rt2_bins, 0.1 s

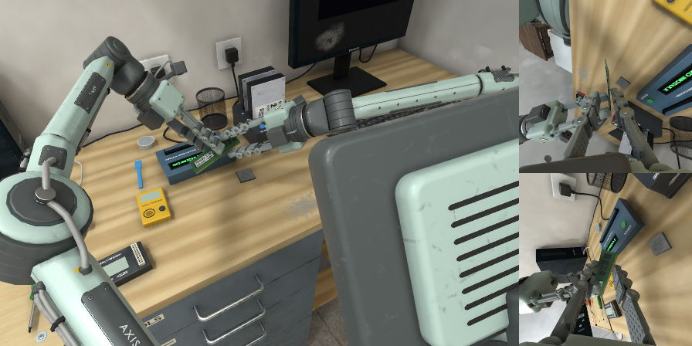R 637 5 135, 67 57 -49, -47 -19 -86, 29. L 640 54 145, -23 -54 -81, 75 43 -50, 22. Camera 97 219 579, 66 -33 -68, -48 -88 -4

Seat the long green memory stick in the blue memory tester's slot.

0 128 128 128 128 128 128 212 128 128 128 128 128 128 255
